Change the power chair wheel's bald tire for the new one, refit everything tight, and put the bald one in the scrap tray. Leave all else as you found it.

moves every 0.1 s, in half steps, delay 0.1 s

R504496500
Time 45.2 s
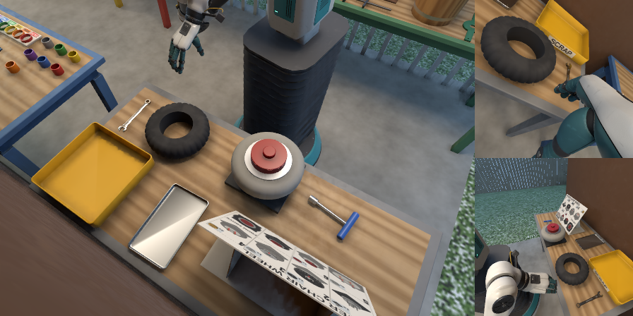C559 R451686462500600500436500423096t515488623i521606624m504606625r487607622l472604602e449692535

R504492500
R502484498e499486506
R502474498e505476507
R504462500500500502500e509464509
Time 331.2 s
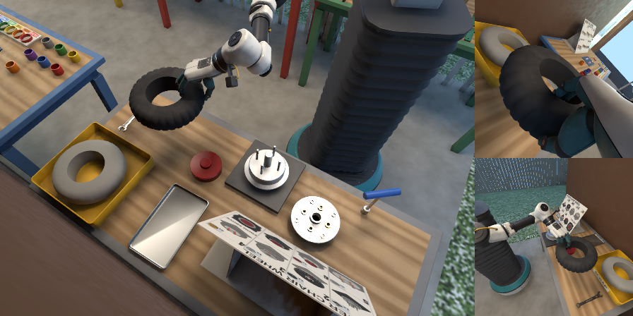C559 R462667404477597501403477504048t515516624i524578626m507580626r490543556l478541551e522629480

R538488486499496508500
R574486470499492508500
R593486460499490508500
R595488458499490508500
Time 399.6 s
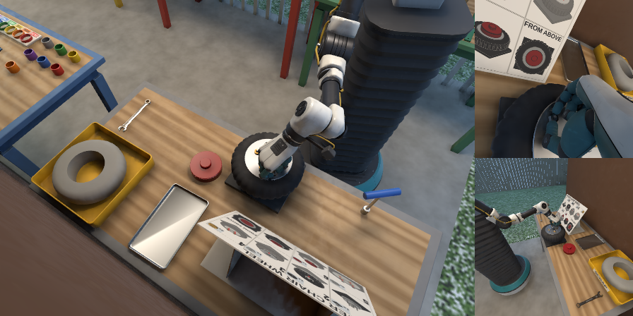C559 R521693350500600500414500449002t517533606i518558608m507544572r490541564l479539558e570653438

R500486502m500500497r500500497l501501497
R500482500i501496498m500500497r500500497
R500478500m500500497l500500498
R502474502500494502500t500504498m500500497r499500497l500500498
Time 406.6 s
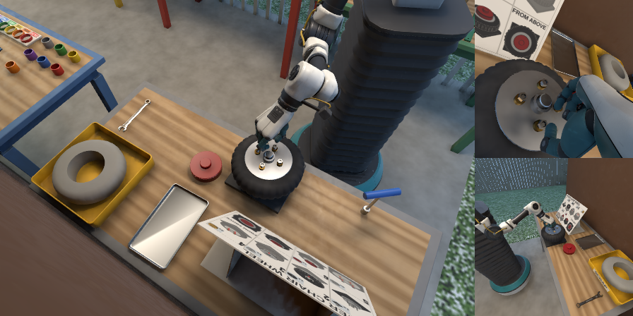C559 R519685372501600499413500450011t518528606i518566608m506543574r490540566l479539559e562658460

R489504531502558502500
R494520519500540500500
R499532506500518500500
R502524502
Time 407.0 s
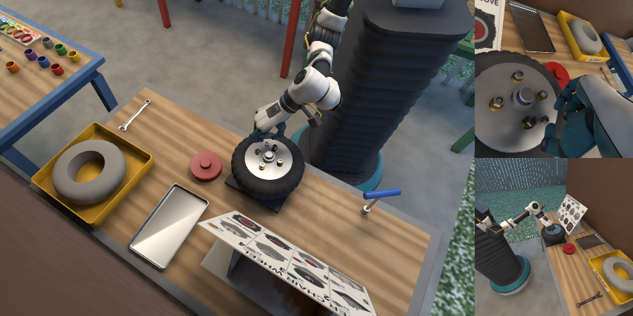C559 R517690376500600499402500478011t518528606i518566608m506543574r490540566l479539559e565659458

R504506500
R502498500
hold
hold
R502502500
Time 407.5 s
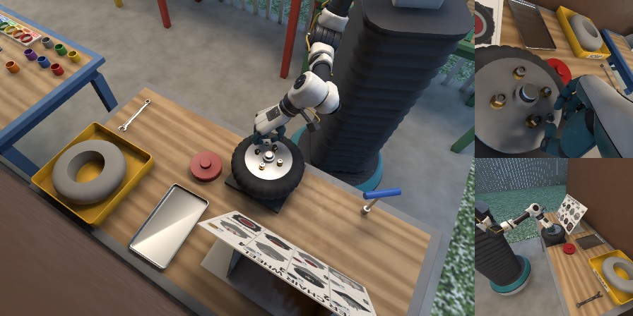C559 R517691376500600500402500478011t518528606i518566608m506543574r490540566l479539559e565659458

R502506500500502500500
R504508500
R504508498
R502506500
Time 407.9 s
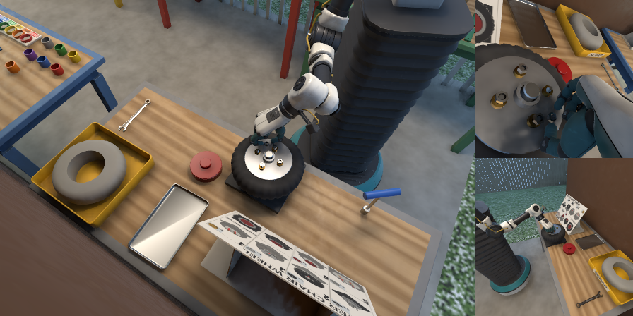C559 R517693376500600500402500479011t518528606i518566608m506543574r490540566l479539559e566659457

R502502500
hold
Ri499500501
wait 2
Rt500505500i500496501
hold
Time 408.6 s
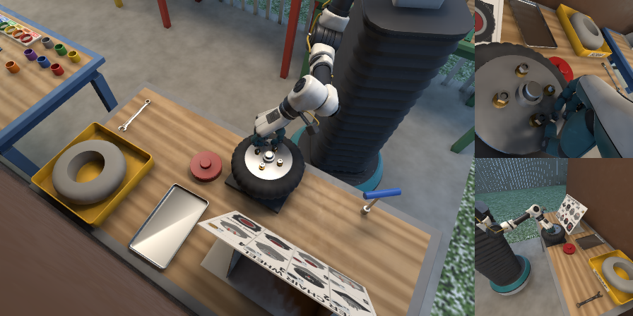C559 R517693376500600499402500479011t518528606i517565607m506543574r490540566l479539559e566659457

Ri501495500
Ri501495500
Rt500501500i501495500
Rt500498500i500496500
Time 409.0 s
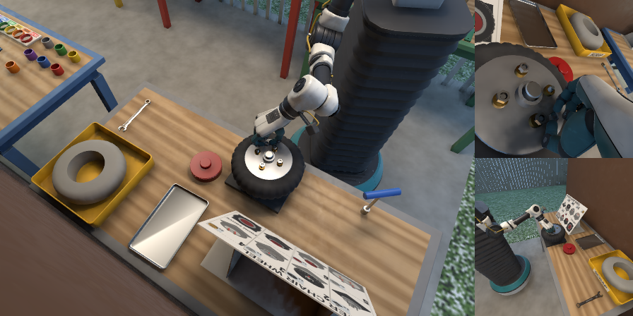C559 R517693376500600499402500479003t518533606i519559607m506543574r490540566l479539559e566659457

Ri499500500
R502500500t500501499i500499499m500500499r500500499l500500499
R502496502t500503499i500498499m501500497r500500497l500500497
R502490502t500504499i500497499l501500497
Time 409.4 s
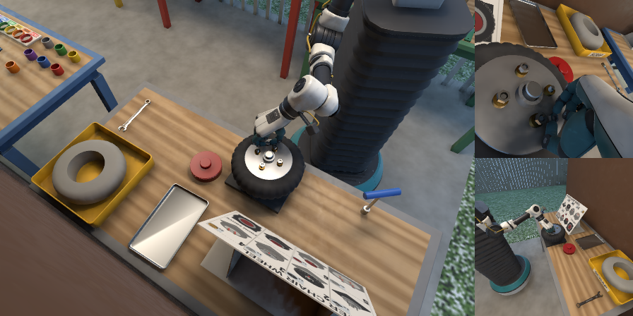C559 R517693376500600500402500479003t518533606i518558607m506543573r490540565l478539558e566659458

R502486500m500500497r500500497
R502482500t500503499i500496499m500500497r500500497l501501498
R502478500m500500497l500500498
R500474498500494500500i501496499m500500497r500500497l500500498
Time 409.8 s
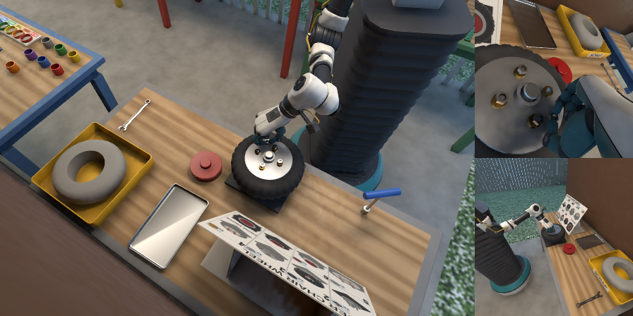C559 R517691376500600500402500479002t518534606i518558607m506543570r490540562l479540556e565659457

R498470496502484500500t500504499m500500497r500500497l500500498
R495474493502470500500i501496498m500500497l500501498
R493486491500456500500
R491494491498448500500m500501498r499501499l500501499
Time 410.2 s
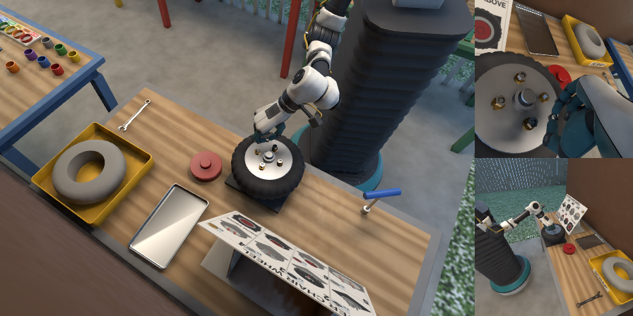C559 R516686375500600501409500459001t517534606i519558608m507543566r490540559l479541553e560658460

R489496489498444500500
R489498487500444500500
R489498487500444500500r500501499
R489496487498444500500
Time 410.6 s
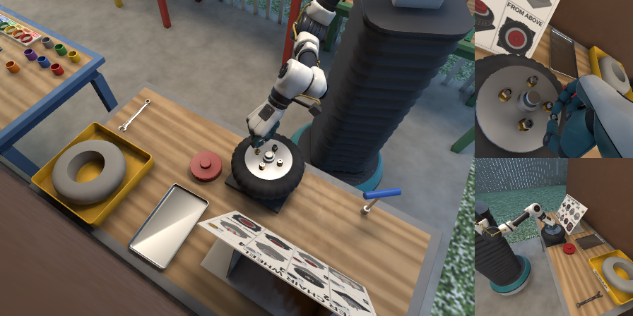C559 R513686372500600501430500429002t517534607i519558608m507544564r490541558l478541553e550654466

R489498489498444500500
R489498489498444500500
R489498487500444500500
R491500489500452500500
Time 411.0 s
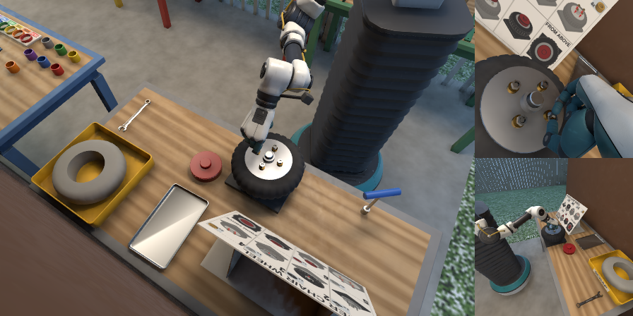C559 R511686370500600500465500406002t517534607i519557608m507544564r490542558l478541552e540648469

R495508493498466498500
R498508498498482498500
R500502498500492500500
hold
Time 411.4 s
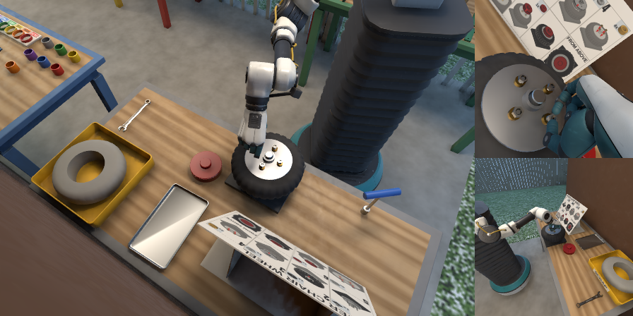C559 R509688368500600500487500401002t517534607i519557608m507544564r490542558l478541552e537645468

hold
hold
hold
hold
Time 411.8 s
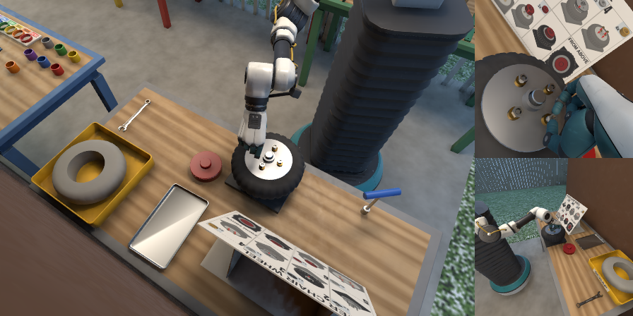C559 R509688368500600500487500401002t517534607i519557608m507544564r490542558l478541552e537645468

R502500502
hold
hold
hold
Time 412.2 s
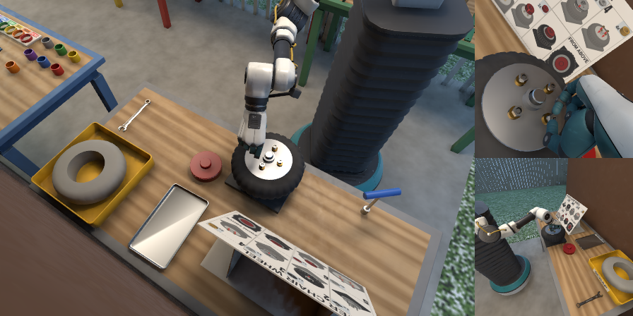C559 R509688368500600500487500401002t517534607i519557607m507544564r490542558l478541552e537645468

R502494500
R502492500
R502494496
hold
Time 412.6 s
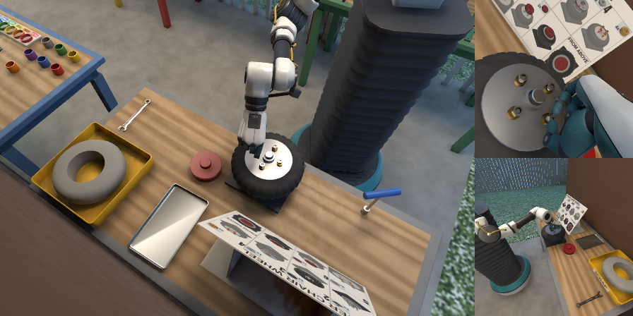C559 R509688368500600500487500401002t517534607i519557607m507544564r490542558l478541552e537645468

R502496496
hold
hold
hold
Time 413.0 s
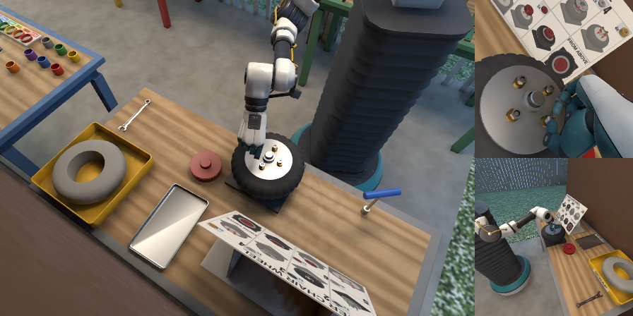C559 R509688367500600500487500401002t517534607i519557607m507544564r490542558l478541552e537645467

R504496500506500503500
R504496498512500503500t501504498
R504496496516500504500
R504496496516500504500
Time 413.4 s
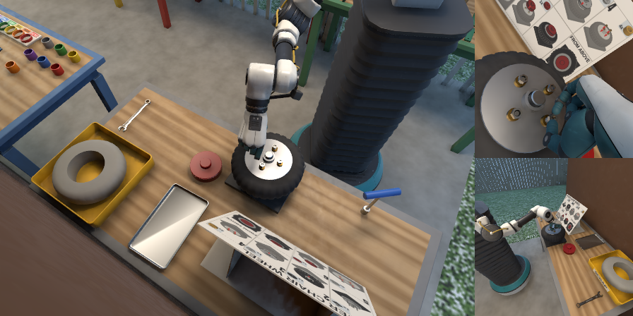C559 R509688368498600507487507401002t518534607i519557607m507544564r490542558l478541552e539646463

R502496498516500504500
R502496498514500504500
R502496500510500503500
hold
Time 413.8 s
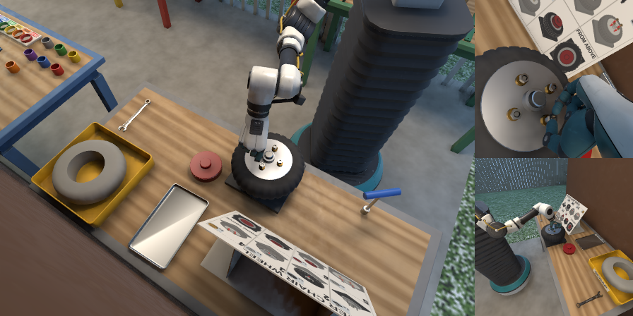C559 R509688367496598517487516402002t518533607i519557607m507544564r490542558l478541552e542647456

R502496502500500500500
hold
hold
hold
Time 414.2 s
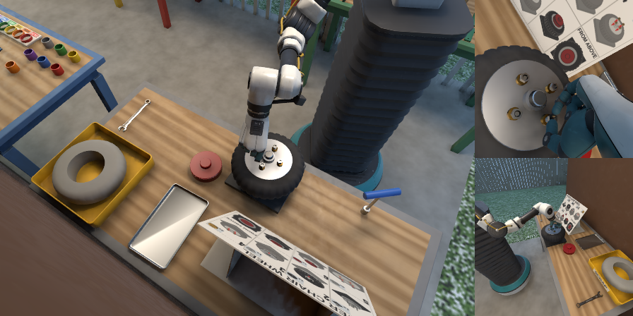C559 R509688367496598517487517402002t518533607i519557607m507544564r490542558l478541552e542647456

hold
R502494500
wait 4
R502498502
hold
R502498502
R502498502
hold
hold
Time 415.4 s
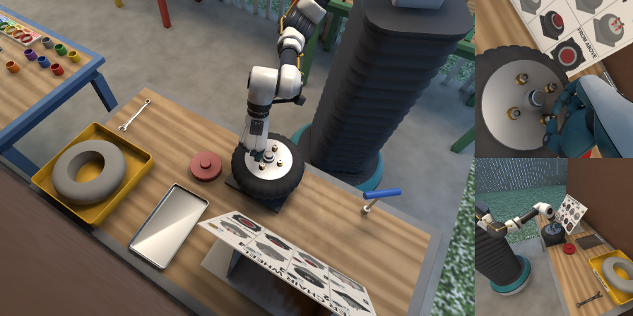C559 R509688368496598517487517402002t518533607i519557607m507544564r490542558l478541552e542647457

hold
R504498500
R502500500
R502502500
hold
R502500500
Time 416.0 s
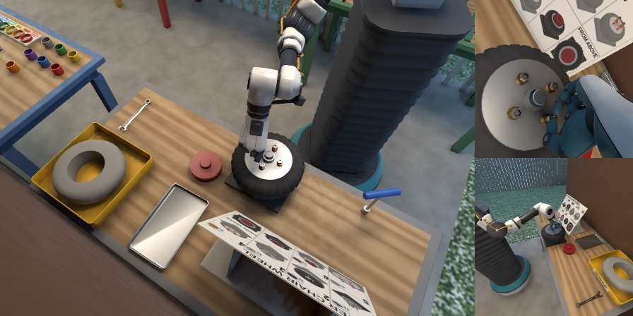C559 R509689368496598517487517402002t518533607i519557607m507544564r490542558l478541552e542647457

R502500500
R502500500
R502500500
hold
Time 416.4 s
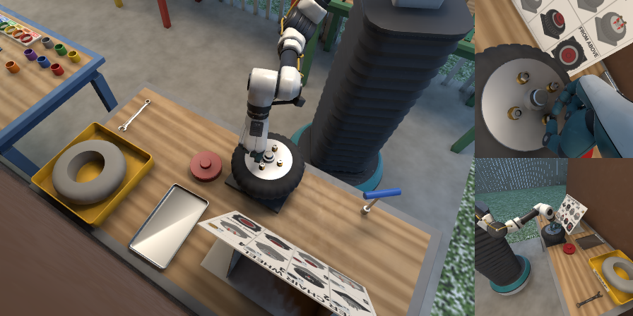C559 R509689368496598517487516402002t518533607i519557607m507544564r490542558l478541552e542647456

hold
Rt501502499i500499500
R504496502t500501500i500499500
Rt500498500i500502500
R502494502t500495500i500504499
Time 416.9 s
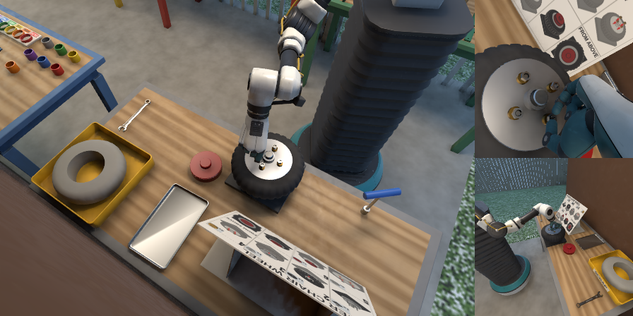C559 R509689368496598517487516402002t518533607i519557608m507544564r490542558l478541552e542647457

Rt500493500i499509500m500500502r500500502l500500502
Rt500496500m500499506r500498503l500500503
Rt499499500i499504501m500499507r500499506l500500503
Rm500500506r500499505l501498504
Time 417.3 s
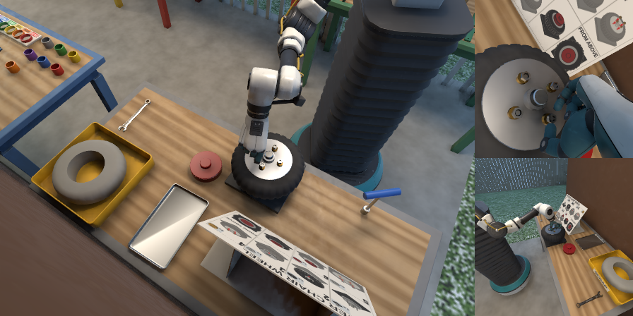C559 R509689368496598517487517402011t518528607i518566608m507543569r490540561l478541555e542647457

R502492500m500500504r500500504
R502472500m500500503l501499503
R502450502498504500500r500500502l500500502
R504454504490524501500
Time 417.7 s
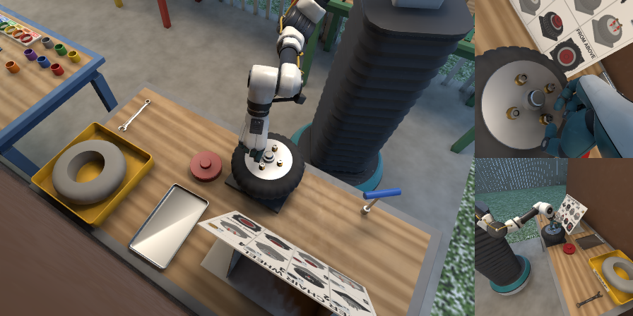C559 R509684368496599517486516402011t517528607i518565608m507543574r490540565l479539559e540646457

R506470505482544500500
R505482507478556500500
R503490506478554500500
R504496502486534500500
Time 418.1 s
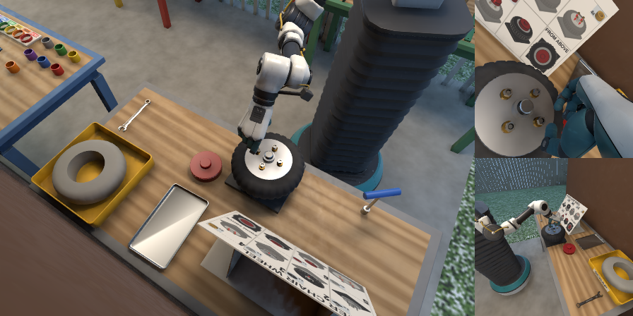C559 R510679368500600502451502413011t517528607i518565608m507543574r490540566l478539559e542649464

hold
hold
R500496500500500500500
hold
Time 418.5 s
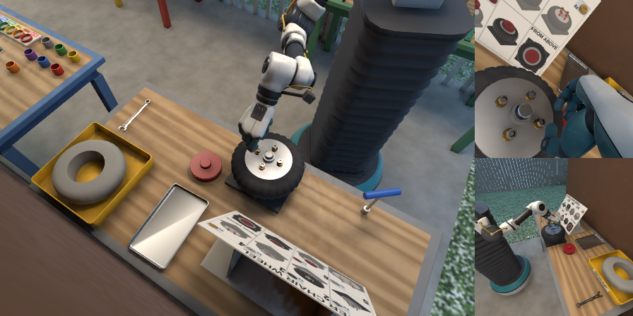C559 R510679368500600500446500416011t517528607i518565608m507543574r490540566l478539559e543649465

hold
Ri500501500
Rt501497504i499504506
Rt501487513i497516515
Rt500475517i497531516
